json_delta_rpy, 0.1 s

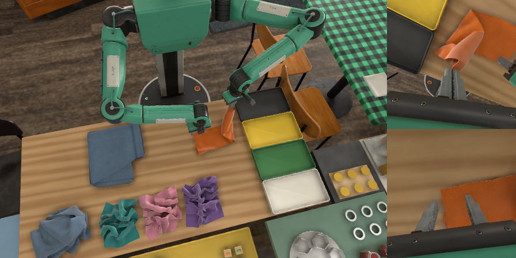R 524 25 47, -1 -1 -100, -4 100 -1, 51. L 474 204 172, 0 0 -100, 26 -97 1, 2. Base. Camera 1034 -170 1293, -39 13 -91, 25 97 3

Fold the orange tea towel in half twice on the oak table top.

{"right": {"position": {"x": -1.0, "y": 2.1, "z": -1.9}}, "left": {"position": {"x": 0.0, "y": 0.5, "z": -0.1}}}
